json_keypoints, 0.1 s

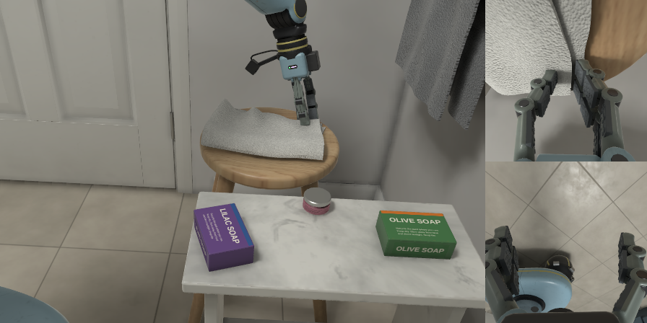R 628 -243 541, -1 0 -100, 0 -100 0, 104. L 101 812 477, 35 3 -94, -50 85 -16, 21. Camera 645 97 955, -60 58 -56, 68 73 4
{"right": {"points": [629.3, -243.2, 661.2, 628.0, -180.8, 541.4, 628.1, -304.8, 541.0]}, "left": {"points": [59.1, 808.8, 589.0, 90.9, 829.1, 473.3, 111.1, 794.5, 479.8]}}

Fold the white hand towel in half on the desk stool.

{"right": {"points": [629.4, -242.7, 661.3, 628.1, -180.5, 541.4, 628.3, -304.5, 541.2]}, "left": {"points": [51.9, 806.8, 584.1, 89.3, 829.8, 470.7, 108.2, 796.8, 476.8]}}
